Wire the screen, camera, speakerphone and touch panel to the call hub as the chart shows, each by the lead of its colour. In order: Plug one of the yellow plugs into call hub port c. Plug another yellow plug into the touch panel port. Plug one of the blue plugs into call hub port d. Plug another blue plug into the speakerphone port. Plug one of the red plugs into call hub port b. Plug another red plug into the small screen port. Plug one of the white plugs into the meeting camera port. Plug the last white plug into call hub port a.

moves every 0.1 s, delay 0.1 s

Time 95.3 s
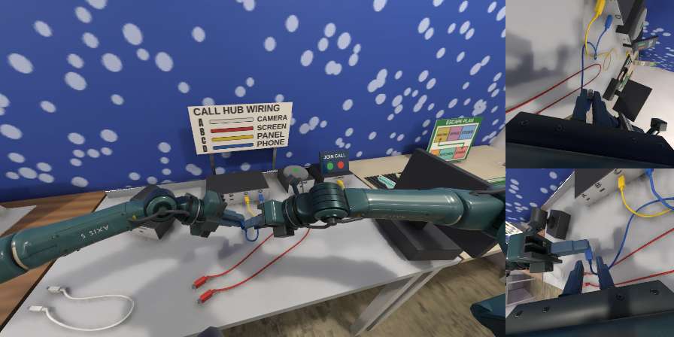C532 R501595326431567529572559536023e612554298 L494598333578556528551417524011e391564274

R490509504
R491509504
R492507503
R494505502
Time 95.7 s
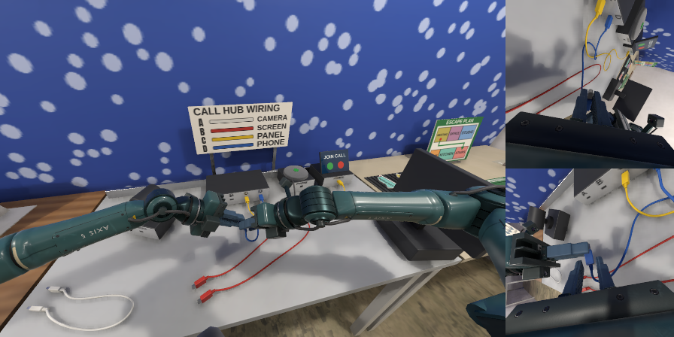C532 R497598327432567529573559536023e608556301 L494598333578556528551417524011e391564274

R496504502
hold
hold
hold
R500500500500500500476
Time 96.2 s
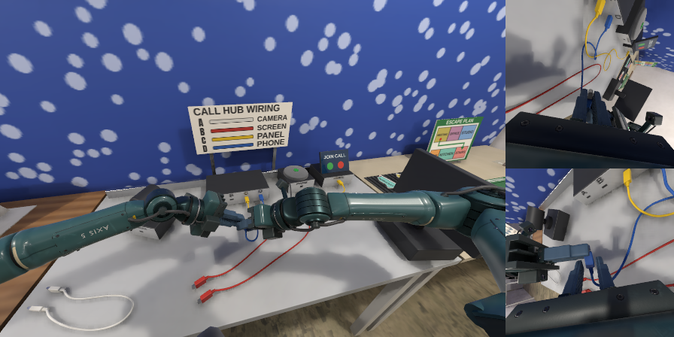C532 R496599328432567529573559536023e606558302 L494598333578556528551417524011e391564274

hold
hold
hold
hold
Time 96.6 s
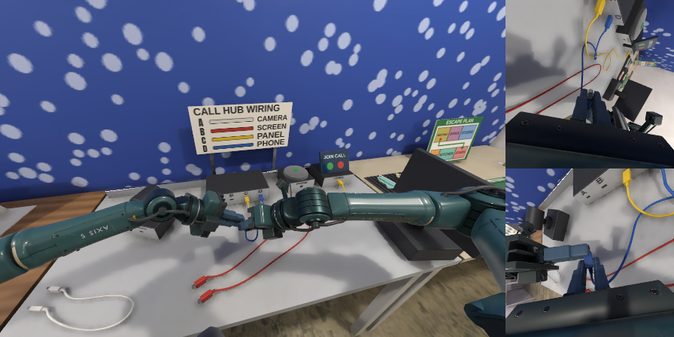C532 R496600328432567529573558536013e606558302 L494598333578556528551417524011e391564274

hold
L501500500500500500515
L501500500500500500510
hold
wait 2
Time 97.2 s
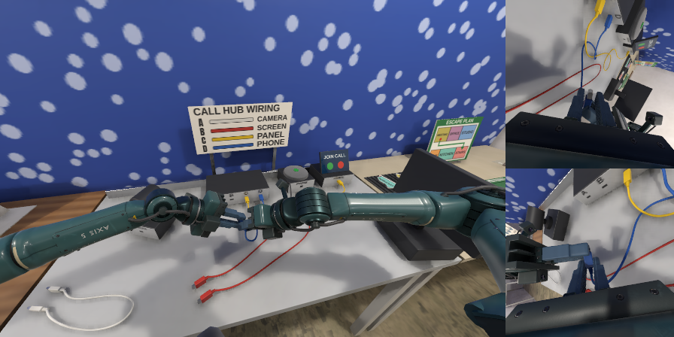C532 R496599328432567529572559536013e606558302 L494598333578556528551417524021e391564274

hold
L494496498
L488491496
L481485494
L477482492
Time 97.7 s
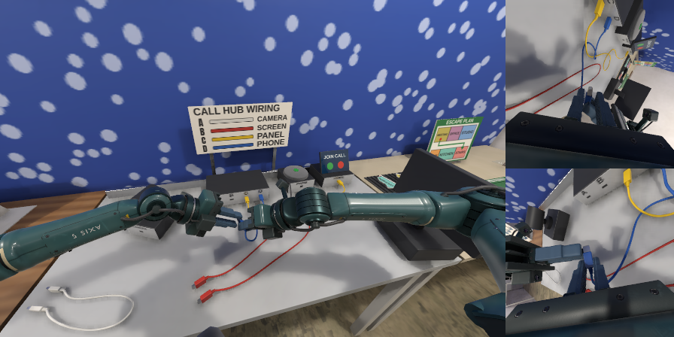C532 R496599328431567529572559536013e606558302 L490595332578556528551417524021e389563272

L477483492
R501500500 L481487492
R509502502502501497500 L487491495
R519504505503502493500 L492493497
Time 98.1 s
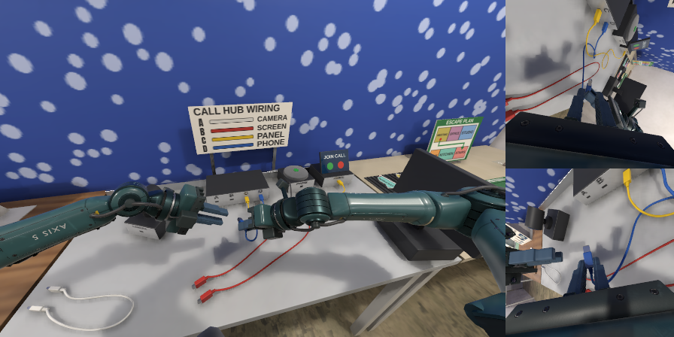C532 R496600328432567529573558536013e606558302 L482589329578556528551417524021e383560266

R531506509504504488500 L496496499
R539508512505505485500e513488490
R543509514506506483500
R543509514507506483500
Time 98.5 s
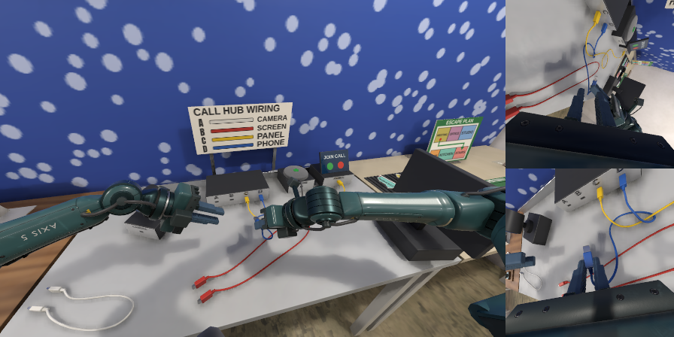C532 R510603332447576538584542535013e611555299 L480588328578556528551417524021e382559264

R544510514507506483500
R545509516506506483500
R547510520506506484500
R547510525505505486500e509494489
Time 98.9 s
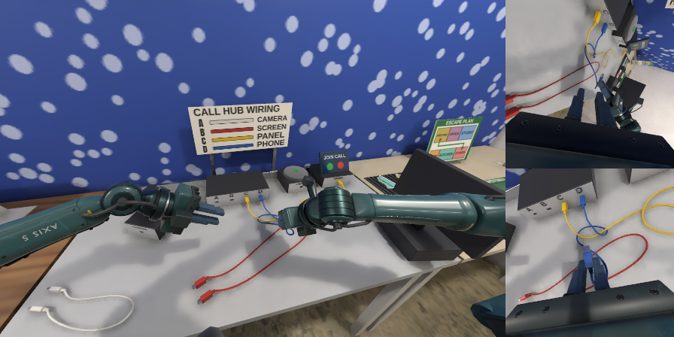C532 R529607338470582548594517530013e615553294 L480588328578556528551417524021e382559264

R542509530504504490500 Le499497500
R537507535502502493500
R533507539501501496500
R531506542
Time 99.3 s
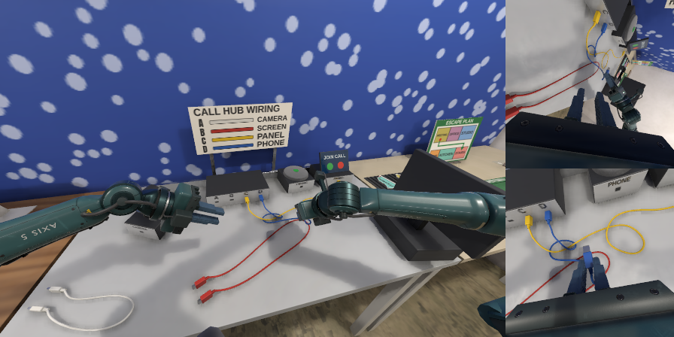C532 R546610352484583553596502527013e619550290 L480588328578556528551417524021e381558264

R531505544
R530505544
R526509545
R520512546
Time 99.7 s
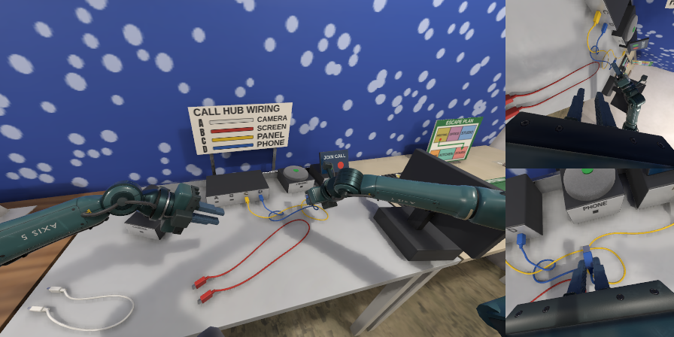C532 R559613370484583553596502526013e619550290 L480588328578556528551417524021e381559264

R510515541
R502516533
R496514524
R495510516e487502513
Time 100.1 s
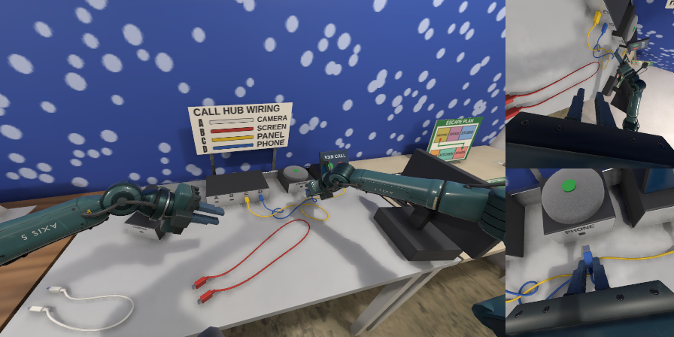C532 R563619386484583553596502526013e613553297 L480588328578556528551417524021e381559264

R497504508
hold
R500500500
hold
hold
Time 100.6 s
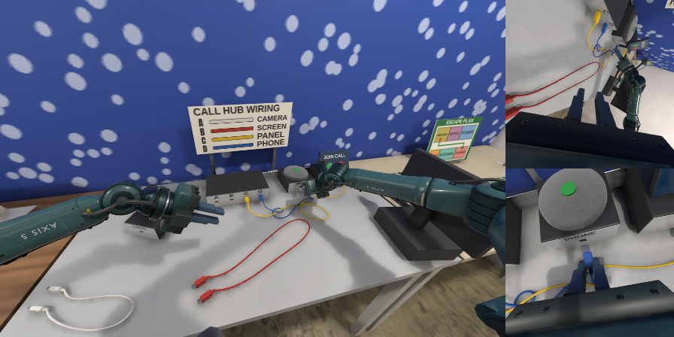C532 R562621389484583554597502526013e610554300 L480588328578556528551417524021e381558264

R498500501
R497499502
R496499503
R497498503
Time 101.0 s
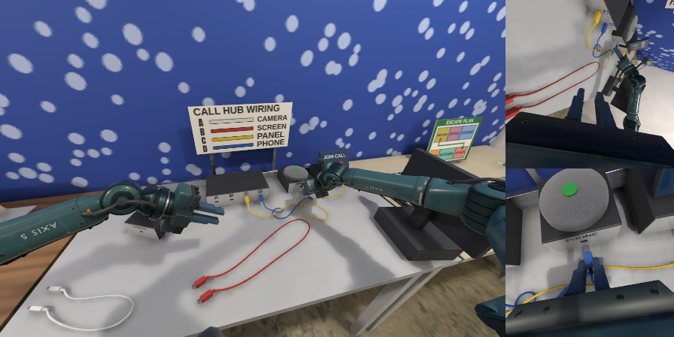C532 R561620390484583554597501526013e609554301 L480588328578556528551417524021e381558264

R498499503
R499499503
R499500503
R499500503
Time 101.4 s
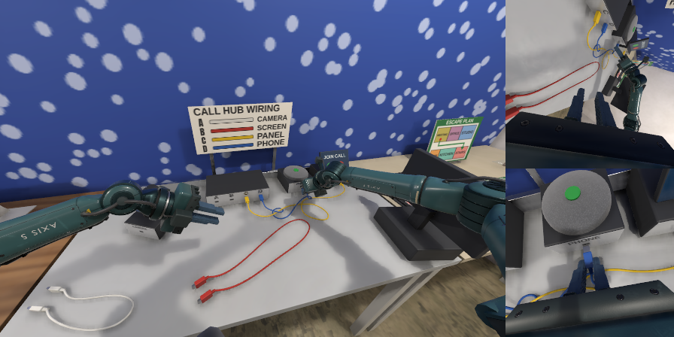C532 R560620391484583554597501526013e608554302 L480588328578556528551417524021e381558264

R499500503
R499500502
R499500502
R499501502
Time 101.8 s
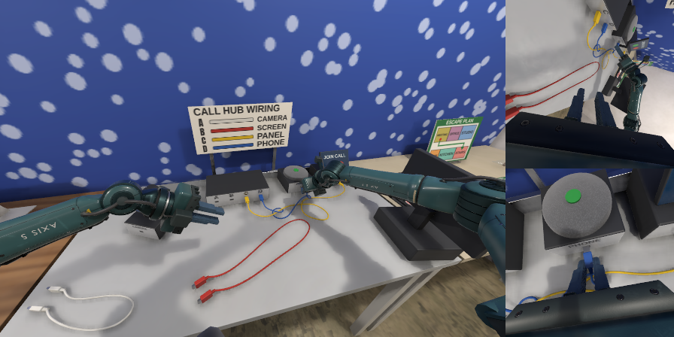C532 R560620392484583554597501526013e607554302 L480588328578556528551417524021e381558264

R499501503
R498501503
R498500503
R499500503
